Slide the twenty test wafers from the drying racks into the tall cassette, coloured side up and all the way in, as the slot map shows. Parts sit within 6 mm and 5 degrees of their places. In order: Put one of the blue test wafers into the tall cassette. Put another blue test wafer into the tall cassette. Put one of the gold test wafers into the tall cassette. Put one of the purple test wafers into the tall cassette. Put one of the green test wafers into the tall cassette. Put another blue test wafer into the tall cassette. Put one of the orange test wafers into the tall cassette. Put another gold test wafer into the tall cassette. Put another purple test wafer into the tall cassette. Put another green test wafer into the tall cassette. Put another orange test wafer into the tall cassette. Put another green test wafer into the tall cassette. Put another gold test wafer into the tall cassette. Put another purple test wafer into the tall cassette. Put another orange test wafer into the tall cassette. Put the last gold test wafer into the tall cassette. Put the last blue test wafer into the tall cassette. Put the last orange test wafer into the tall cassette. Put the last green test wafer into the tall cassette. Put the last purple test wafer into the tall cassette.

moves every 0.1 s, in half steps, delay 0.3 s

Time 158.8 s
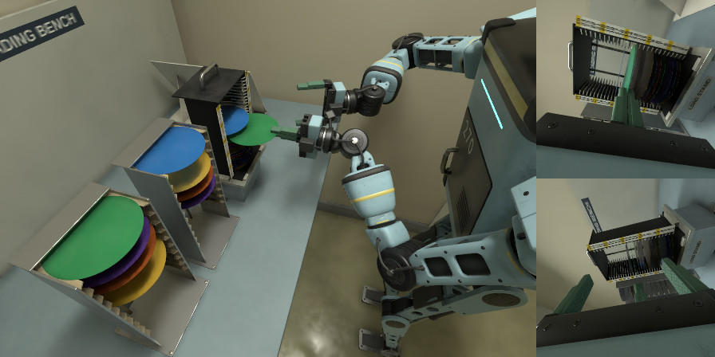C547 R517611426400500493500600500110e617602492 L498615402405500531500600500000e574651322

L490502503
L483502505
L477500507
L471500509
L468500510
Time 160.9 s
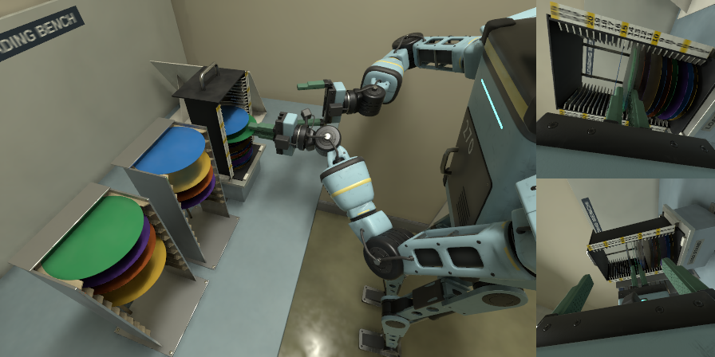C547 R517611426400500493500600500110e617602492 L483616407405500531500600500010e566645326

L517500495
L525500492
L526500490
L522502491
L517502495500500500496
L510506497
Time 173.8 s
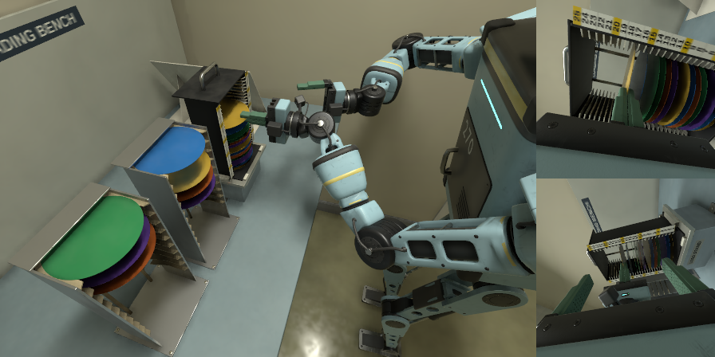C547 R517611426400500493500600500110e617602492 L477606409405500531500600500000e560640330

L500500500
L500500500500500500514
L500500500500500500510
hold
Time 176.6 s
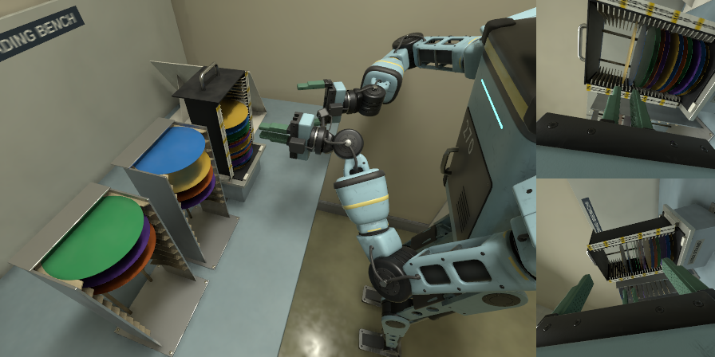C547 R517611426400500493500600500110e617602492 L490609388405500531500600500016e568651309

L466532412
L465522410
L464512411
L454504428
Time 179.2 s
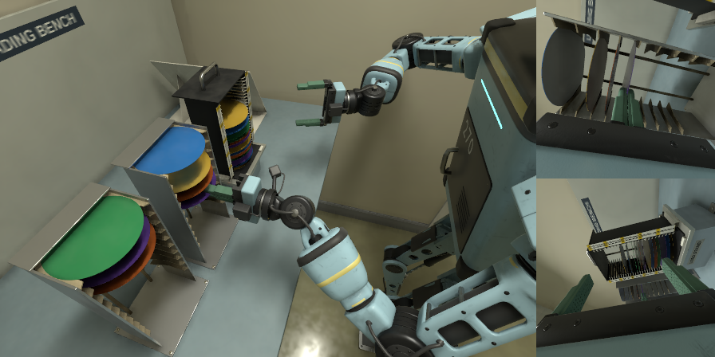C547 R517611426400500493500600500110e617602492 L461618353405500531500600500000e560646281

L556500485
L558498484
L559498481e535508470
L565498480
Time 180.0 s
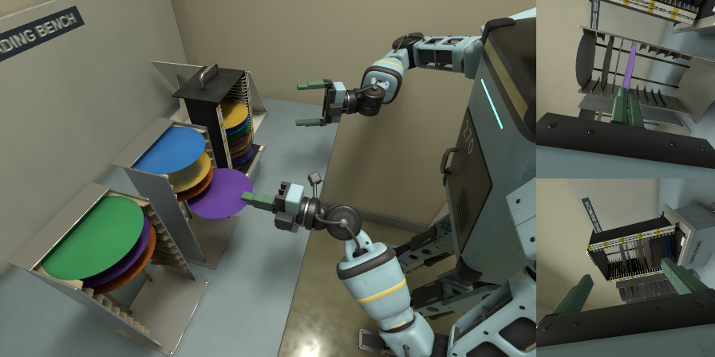C547 R517611426400500493500600500110e617602492 L486618345405500531500600500000e575651269

L556496564
L545488584
L538478593
L532472597
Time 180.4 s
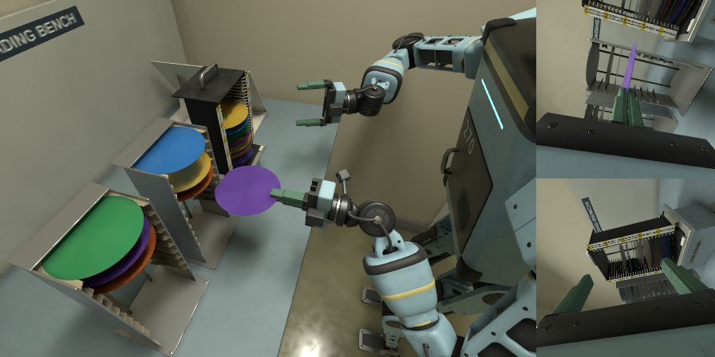C547 R517611426400500493500600500110e617602492 L501617352405500531500600500000e583656275

L532472597
L532472597
L532476595e496490595
L519484593
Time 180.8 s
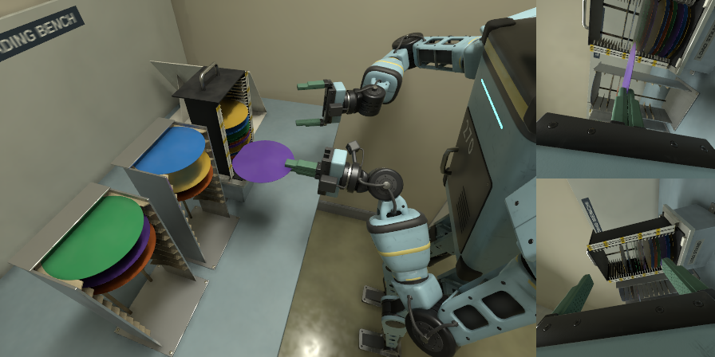C547 R517611426400500493500600500110e617602492 L508612372405500531500600500000e583658298

L500494586
L472500570
L452502553
L441502533
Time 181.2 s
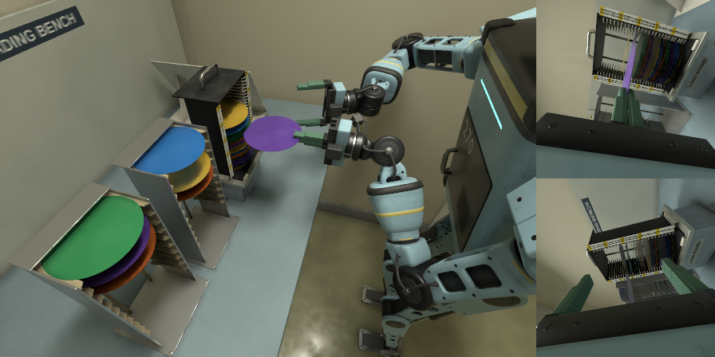C547 R517611426400500493500600500110e617602492 L512608392405500531500600500000e582656317

L443504520
L457504511
L475500506
L490498503
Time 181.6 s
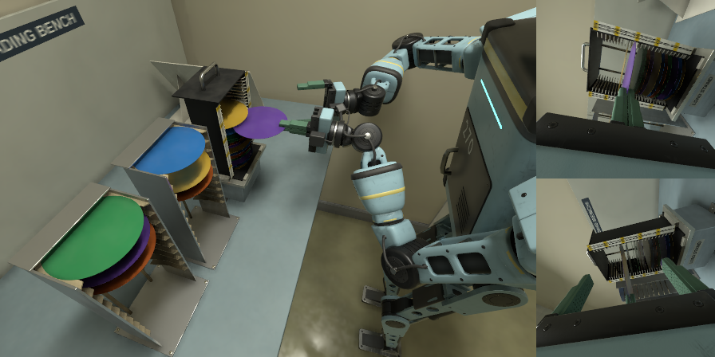C547 R517611426400500493500600500110e617602492 L501609401405500531500600500000e576651324

hold
L500500500
hold
hold
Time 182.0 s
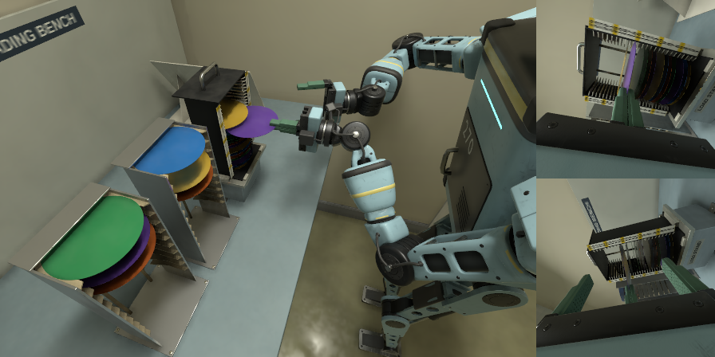C547 R517611426400500493500600500110e617602492 L498609402405500531500600500000e574650324

L496500501
L490498503
L483498505
L475496506
L469496508
L468498510
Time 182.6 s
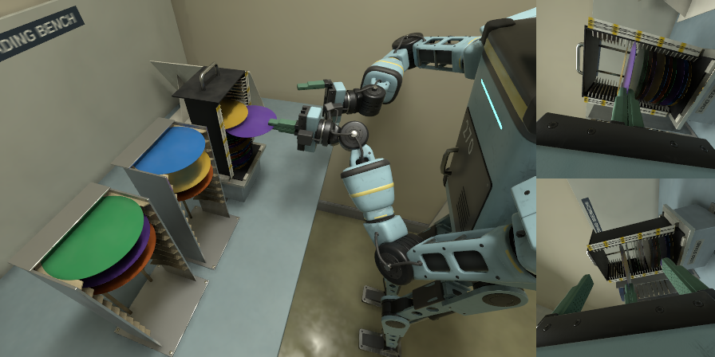C547 R517611426400500493500600500110e617602492 L496608403405500531500600500000e573649325

L466500513
L466500513
L469498510
L473500508
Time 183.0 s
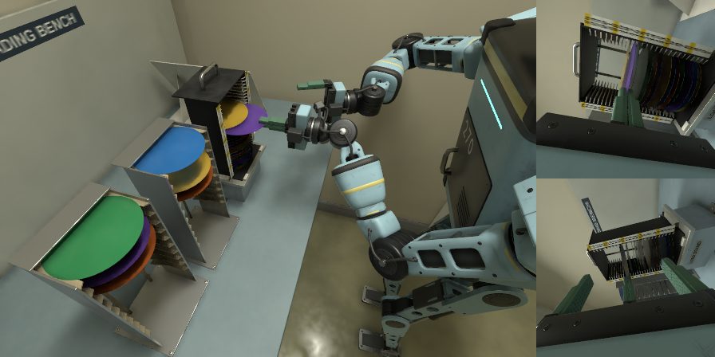C547 R517611426400500493500600500110e617602492 L489608405405500531500600500000e569647327

L481500506
L489502504
hold
hold
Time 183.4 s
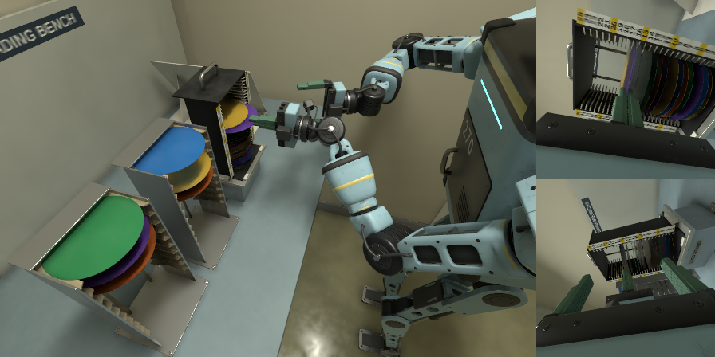C547 R517611426400500493500600500110e617602492 L483608407405500531500600500000e566644328

hold
L500500500500500500514
L500500500500500500510
hold
hold
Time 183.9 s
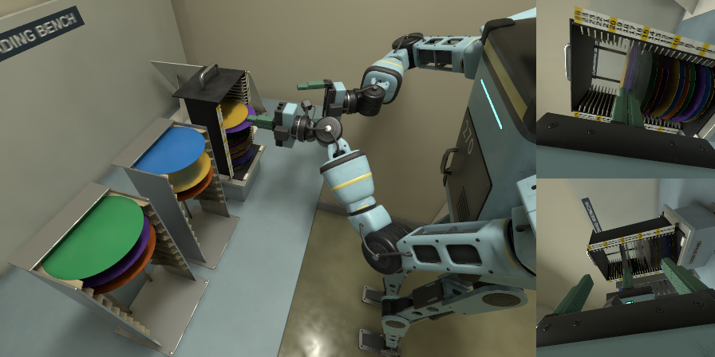C547 R517611426400500493500600500110e617602492 L482608407405500531500600500005e565644329

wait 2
L508500498
L515500495
L523502493
L527502492
L522502491
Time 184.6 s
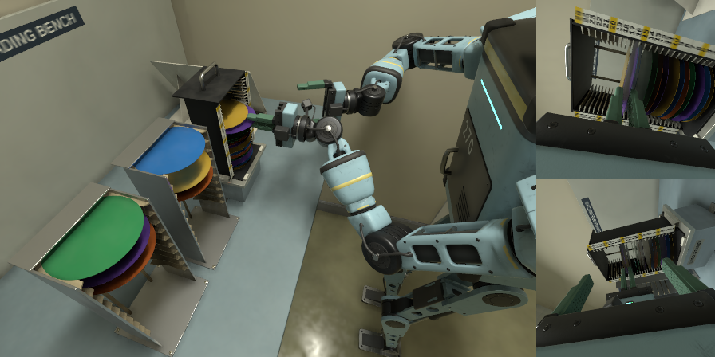C547 R517611426400500493500600500110e617602492 L483608406405500531500600500010e566645328

L515502493500498500496
L508506498
L504510501
L501510502
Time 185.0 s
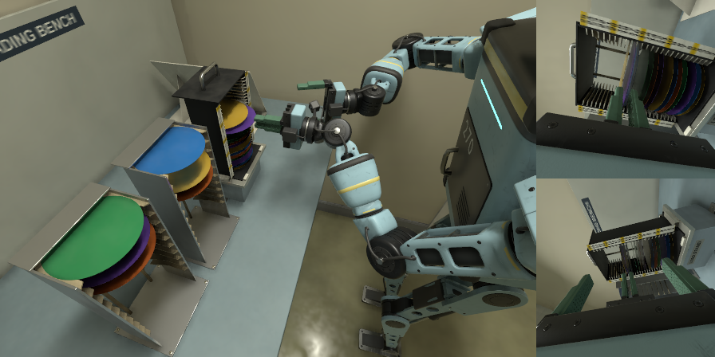C547 R517611426400500493500600500110e617602492 L488609405405500531500600500009e569647327

hold
L500500500
hold
hold
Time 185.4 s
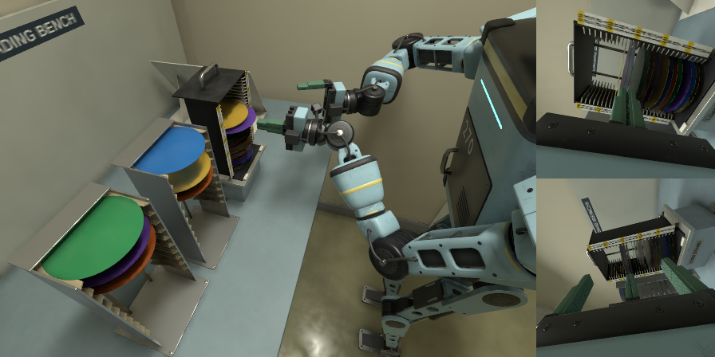C547 R517611426400500493500600500110e617602492 L489610405405500530500600500002e570647327

L498500501
L496500501
L493500504
L489500506
L485500507
L483500505
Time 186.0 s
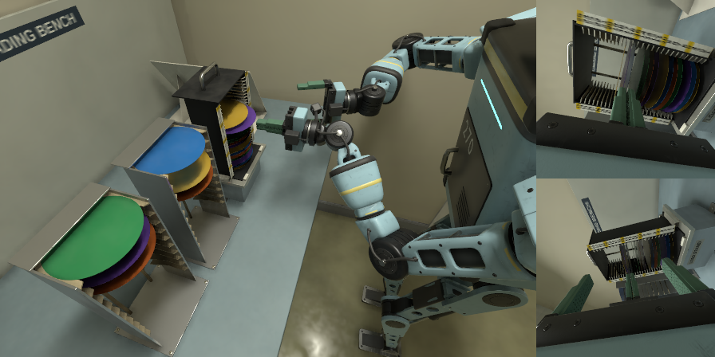C547 R517611426400500493500600500110e617602492 L489610405405500530500600500002e570647327

L483500505
L483500505
L485500505
L487500504
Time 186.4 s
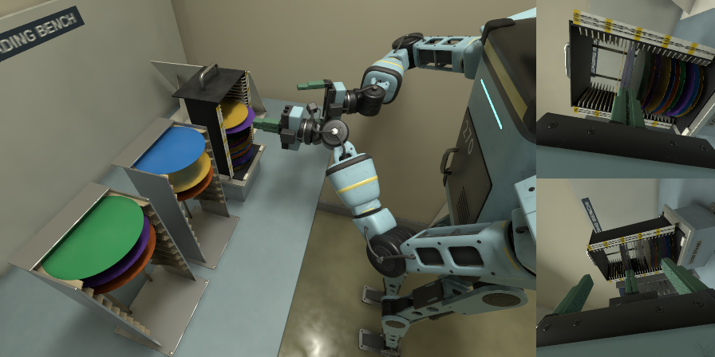C547 R517611426400500493500600500110e617602492 L485610406405500530500600500002e567645328

L490502503
L494500502
hold
hold
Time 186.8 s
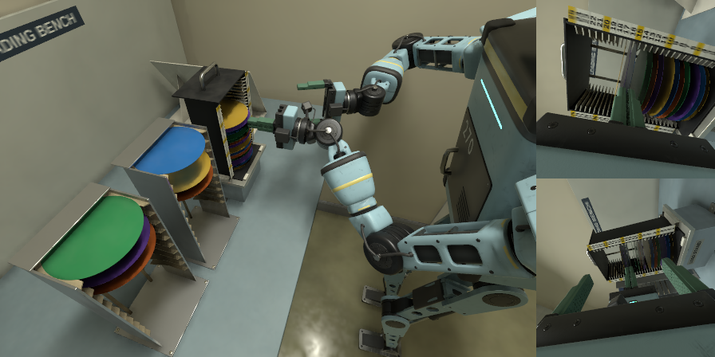C547 R517611426400500493500600500110e617602492 L482610407405500530500600500002e566644329

hold
L508500498
L517500495e503506489
L534500487
L545502475500500500514
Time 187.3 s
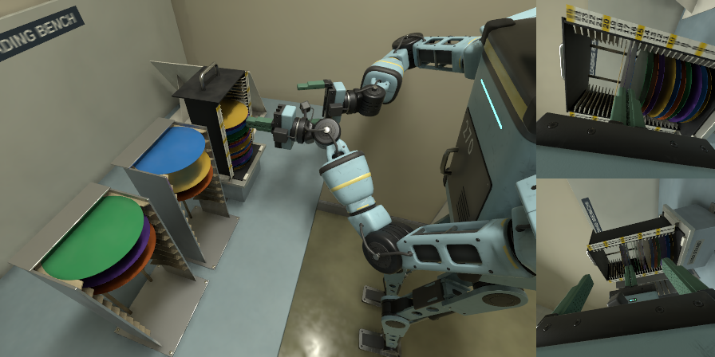C547 R517611426400500493500600500110e617602492 L482610407405500530500600500002e566644329

L539502450
L525500425
L501502410
L479504406
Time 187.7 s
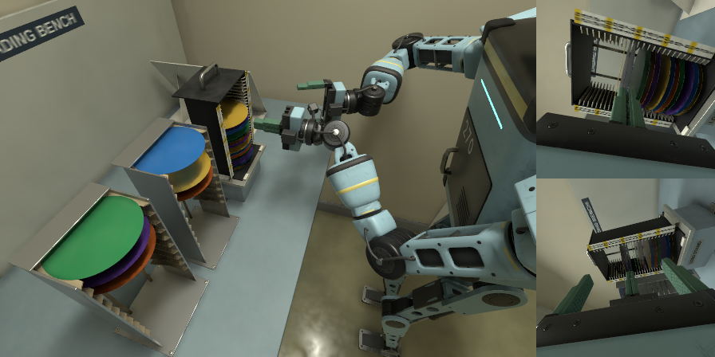C547 R517611426400500493500600500110e617602492 L489610403405500531500600500013e570649323

L469502407
L469500409
L472504410
L470506411
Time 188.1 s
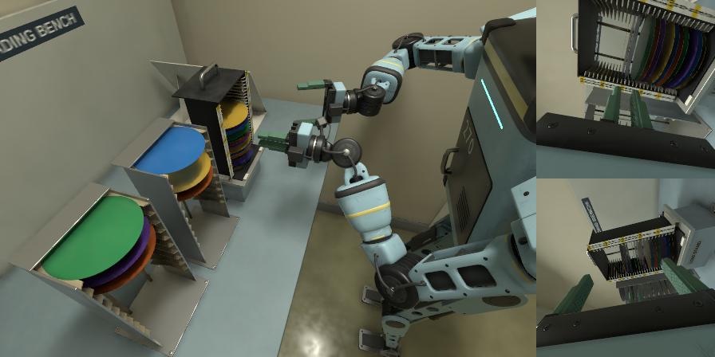C547 R517611426400500493500600500110e617602492 L489611384405500531500600500016e570653307

L468504412
L463502415
L451498430
L443498451
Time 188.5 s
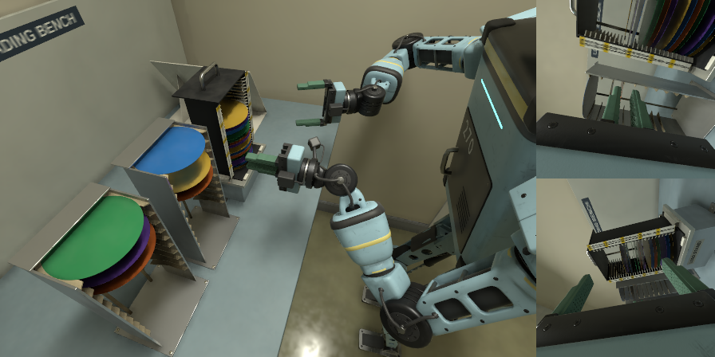C547 R517611426400500493500600500110e617602492 L483611367405500531500600500016e569653294

L443498478
L449500499
L456500512
L459500515
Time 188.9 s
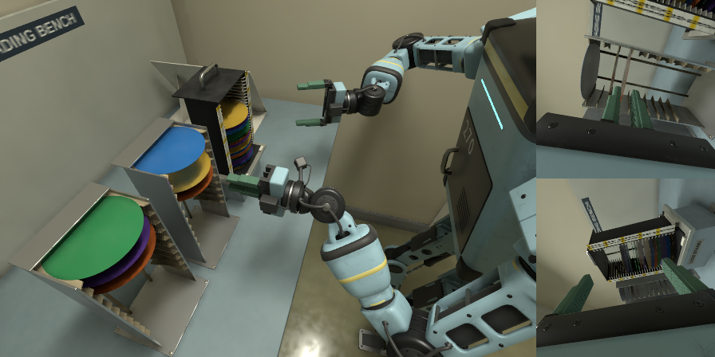C547 R517611426400500493500600501110e617602492 L473611352405500531500600500016e565650281

L466500513
L477500507
L490500503
hold
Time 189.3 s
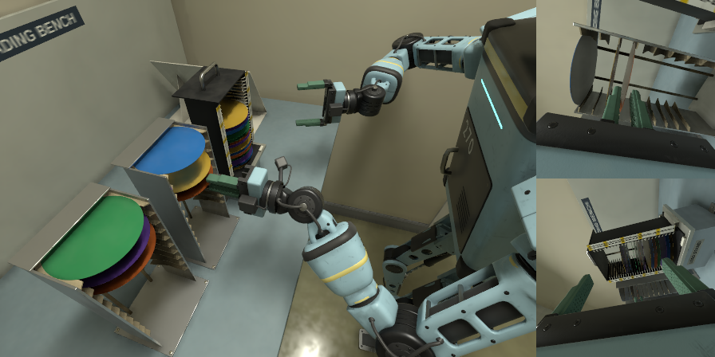C547 R517611426400500493500600500110e617602492 L462611353405500531500600500016e558646284

hold
L500500500500500500484
hold
hold
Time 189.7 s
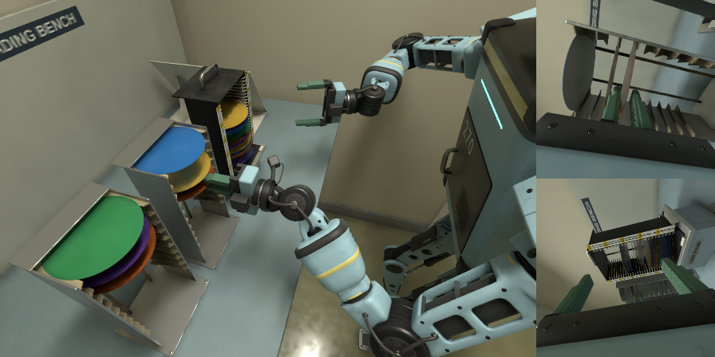C547 R517611426400500493500600500110e617602492 L460611354405500531500600500016e557645285

hold
hold
hold
L506498498
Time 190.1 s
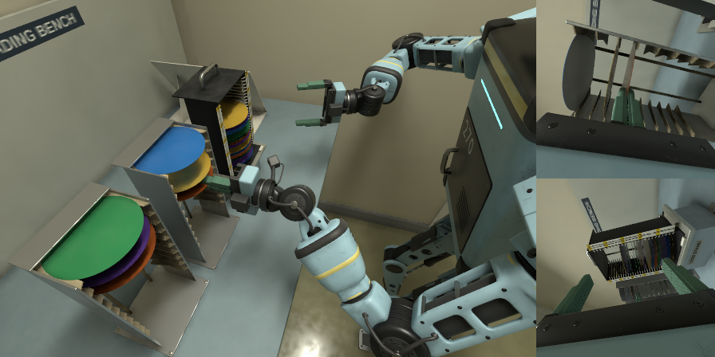C547 R517611426400500493500600500110e617602492 L460611354405500530500600500000e557645285

L515496495
L531498490
L542500487
L549502482
L550500480
L557498480
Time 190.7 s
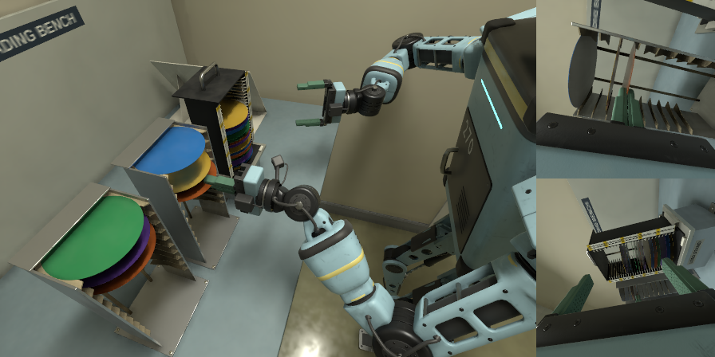C547 R517611426400500493500600500110e617602492 L464611353405500531500600500000e561647282

L562498478
L571500478
L576502480
L577502491
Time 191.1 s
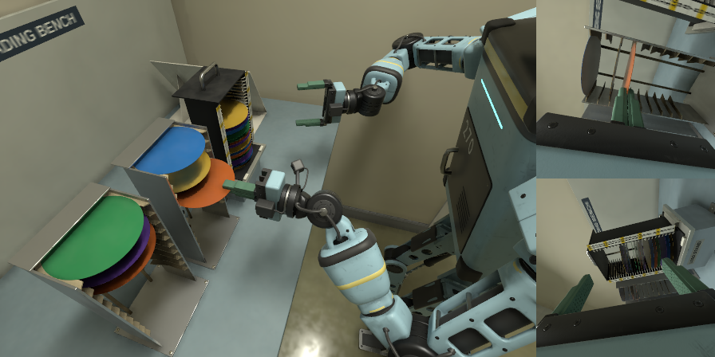C547 R517611426400500493500600500110e617602492 L476611348405500531500600500000e568650276

L573500506
L564498537
L556496564
L545488584
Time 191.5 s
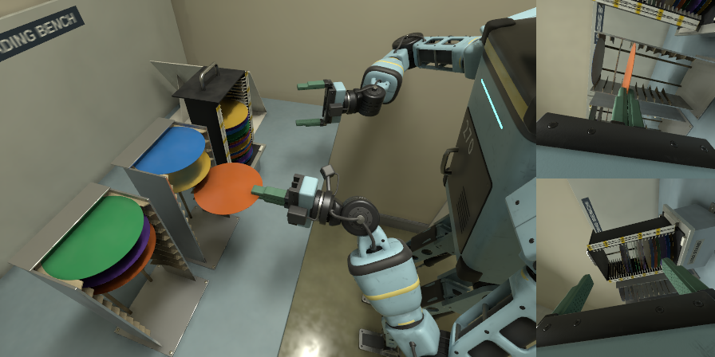C547 R517611426400500493500600500110e617602492 L492611345405500531500600500000e579654273

L538480593
L534476594
L534476594
L535478598e498492593
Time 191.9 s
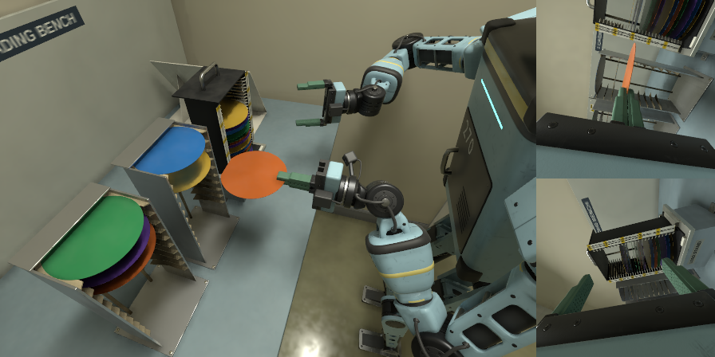C547 R517611426400500493500600500110e617602492 L504609360405500530500600500000e581658291

L533482599
L517488595
L498494589500502500500
L474498569
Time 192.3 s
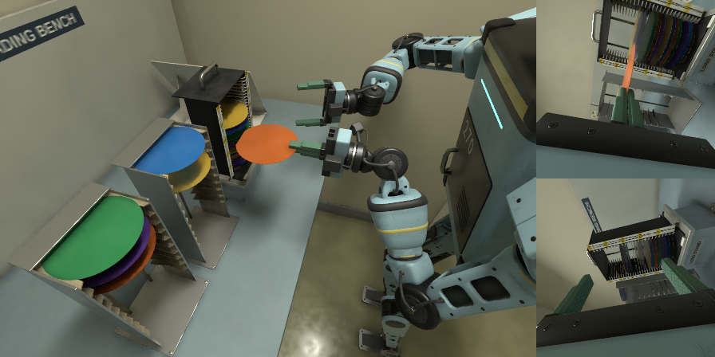C547 R517611426400500493500600500110e617602492 L511604380405500530500600500000e581656312

L453500550
L445500532
L450498520
L461498510
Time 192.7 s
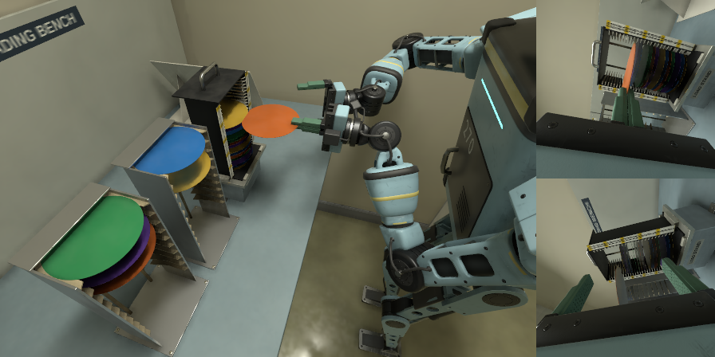C547 R517611426400500493500600500110e617602492 L510603396405500531500600500000e579653323

L474500504
L487500500
hold
hold
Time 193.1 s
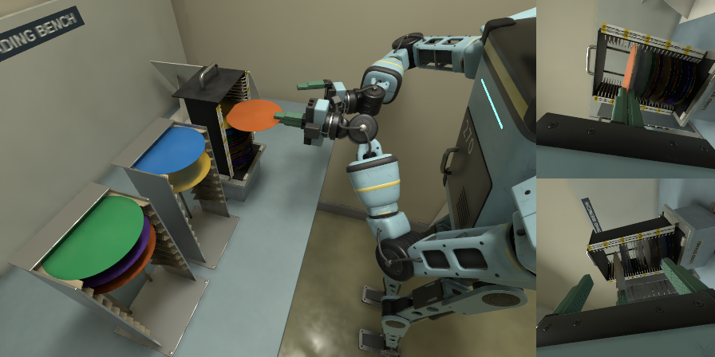C547 R517611426400500493500600500110e617602492 L499603402405500531500600500000e573649327

L496500501
L489502506
L482502508
L476502510
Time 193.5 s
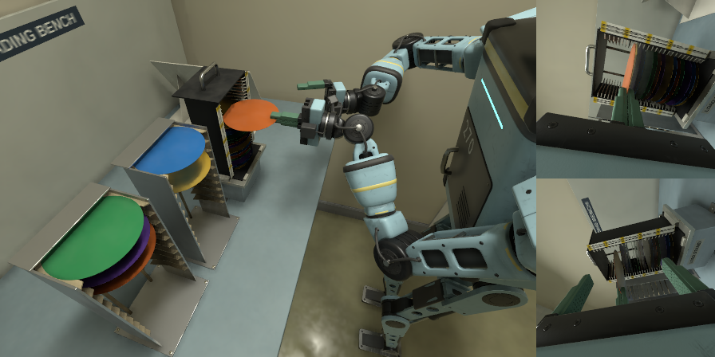C547 R517611426400500493500600500110e617602492 L498603402405500531500600500000e573649327

L469500510
L466500511
L466502511
L465504509
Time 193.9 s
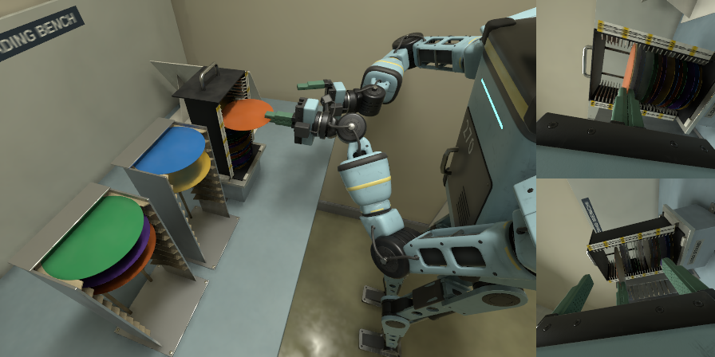C547 R517611426400500493500600500110e617602492 L494603404405500531500600500000e571647328

L469504508
L473500508
L482500508
L487500506
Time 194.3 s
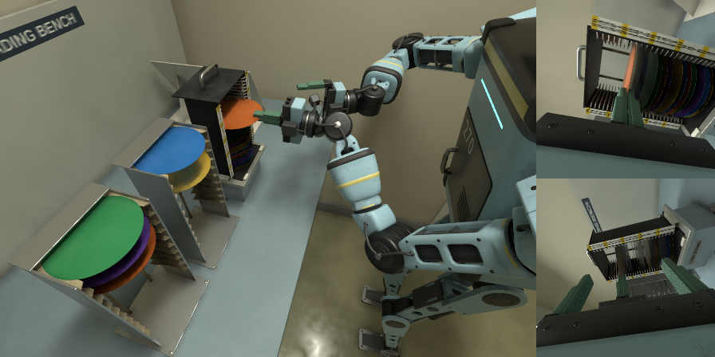C547 R517611426400500493500600500110e617602492 L486604406405500531500600500000e566644329

hold
hold
hold
L500500500500500500514
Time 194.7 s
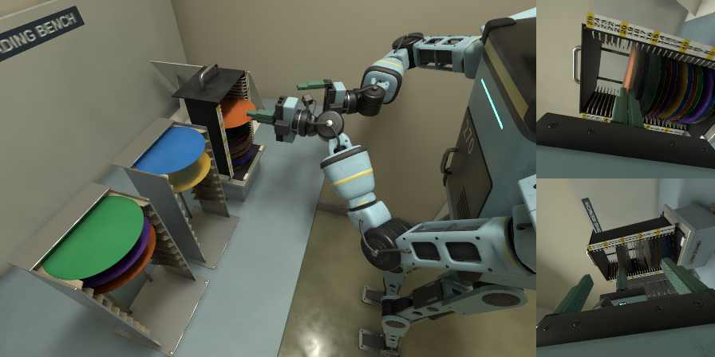C547 R517611426400500493500600500110e617602492 L483604407405500531500600500000e565643330

L500500500500500500510
hold
hold
hold
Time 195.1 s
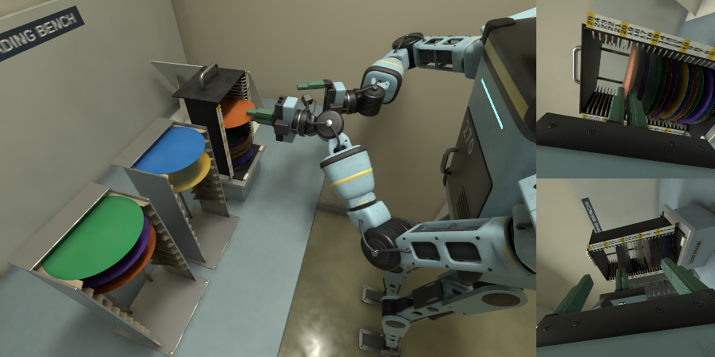C547 R517611426400500493500600500110e617602492 L483604407405500531500600500011e565642330

hold
L508500498
L515500495
L523500493
L527500492
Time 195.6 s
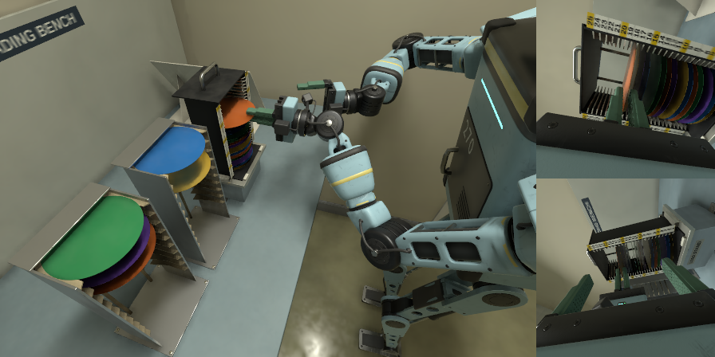C547 R517611426400500493500600500110e617602492 L483604407405500531500600500010e565642330

L523502493
L517504495500500500496
L507506496
L501510496
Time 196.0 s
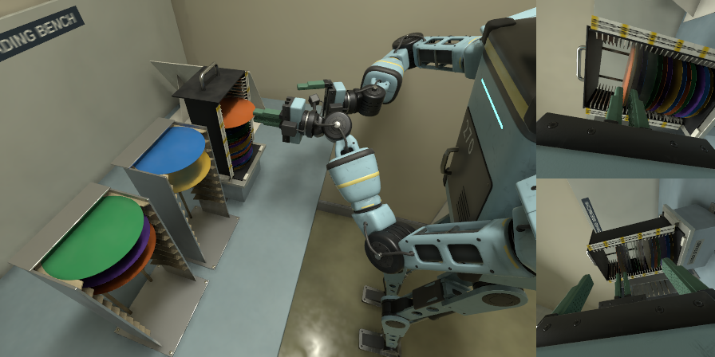C547 R517611426400500493500600500110e617602492 L488604405405500531500600500010e568645329

hold
hold
L500500500
hold
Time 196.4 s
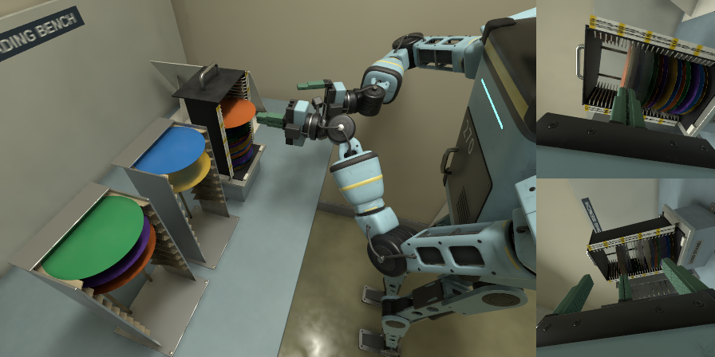C547 R517611426400500493500600500110e617602492 L489606405405500531500600500002e569646328

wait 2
L498500501
L496498501
L492498502
L487498504
L483500505
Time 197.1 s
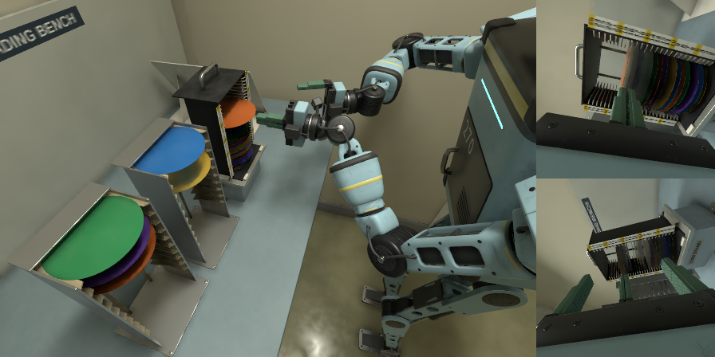C547 R517611426400500493500600500110e617602492 L489606405405500531500600500002e569646328

L483500507
L483500507
L483500507
L485502505
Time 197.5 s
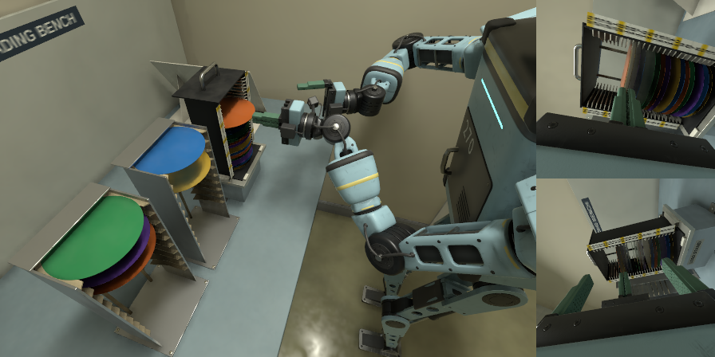C547 R517611426400500493500600500110e617602492 L486605406405500531500600500002e567644329

L489500504
L490498503
L492498502
hold
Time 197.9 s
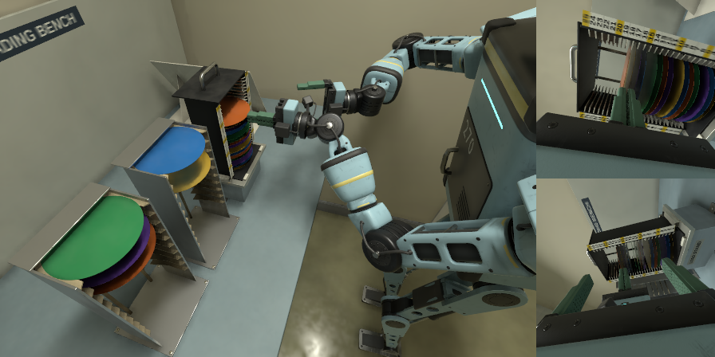C547 R517611426400500493500600500110e617602492 L482606407405500531500600500002e565643330

hold
hold
L510500497
L519500494
L534502487
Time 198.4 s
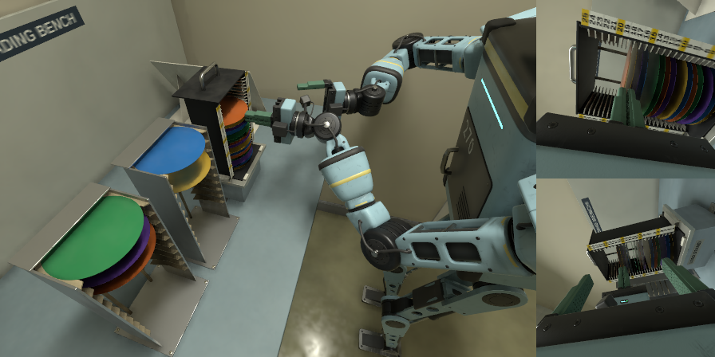C547 R517611426400500493500600500110e617602492 L481605407405500531500600500002e565642330

L543502478500500500514
L540502454
L526500429e509530443
L503498409
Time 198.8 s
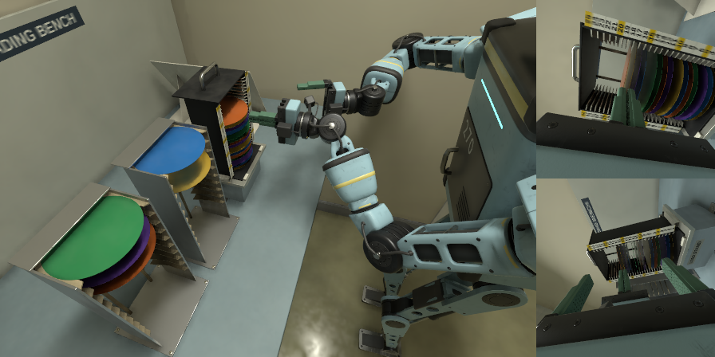C547 R517611426400500493500600500110e617602492 L487605405405500531500600500002e568646328

L481496401
L469494401
L466496406
L468496405
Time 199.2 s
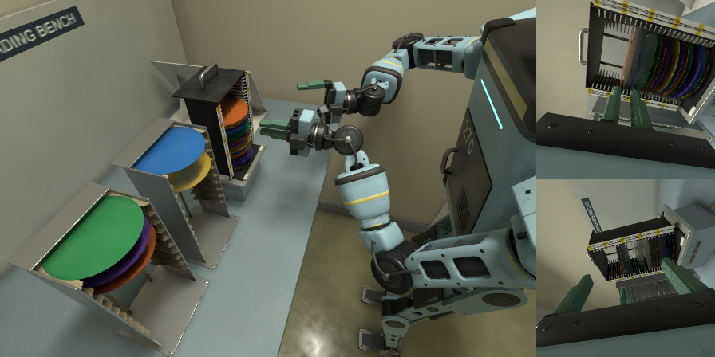C547 R517611426400500493500600500110e617602492 L491606392405500531500600500016e569650318

L468496405
L465496408
L460498414
L451500431
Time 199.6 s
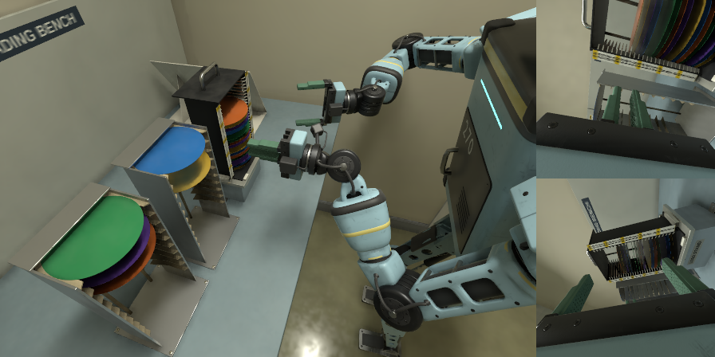C547 R517611426400500493500600500110e617602492 L484605371405500531500600500016e566652301

L443500453
L446500481
L453500504
L459502515
